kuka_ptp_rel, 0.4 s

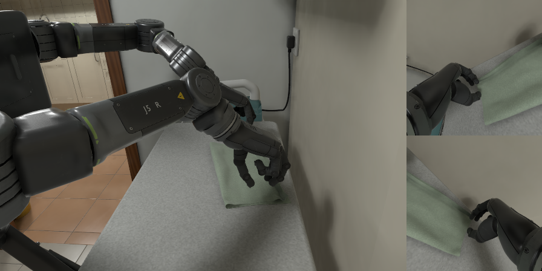R joints 80 23 -86 83 47 -62 56, 602 -39 932, 7 1 -100, 97 23 7, 24, tips 15 28 124, 24 64 125, 6 69 125, -10 40 66, -21 39 60. L joints 87 44 -97 104 43 -71 83, 552 202 931, 7 1 -100, -97 -22 -7, 21, tips 15 -30 124, 23 -64 125, 6 -68 125, -10 -40 66, -22 -39 59. Torso joints 314. Camera 575 -519 1254, -15 90 -42, 99 13 -7

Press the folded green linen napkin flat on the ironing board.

R: PTP_REL {A1 0.06, A2 -1.33, A3 0.24, A4 -2.86, A5 0.56, A6 0.50, A7 -1.14}
R: GRIP(14.7)
R: SET_thumb({thumb_x 0.1, thumb_y 8.4, thumb_z -1.2})
R: SET_index({index_x 0.0, index_y -4.2, index_z -1.2})
R: SET_middle({middle_x 0.0, middle_y -4.4, middle_z -1.3})
R: SET_little({little_x -0.3, little_y 0.1, little_z -1.1})
L: PTP_REL {A1 0.06, A2 -0.32, A3 0.21, A4 -1.24, A5 1.01, A6 0.42, A7 -1.07}
L: GRIP(12.7)
L: SET_thumb({thumb_x 0.0, thumb_y 4.7, thumb_z 1.4})
L: SET_index({index_x 0.0, index_y 0.5, index_z 0.8})
L: SET_middle({middle_x 0.0, middle_y 5.4, middle_z 0.8})
L: SET_ring({ring_x 0.1, ring_y 0.4, ring_z 0.0})
L: SET_little({little_x 0.2, little_y -0.5, little_z 0.2})
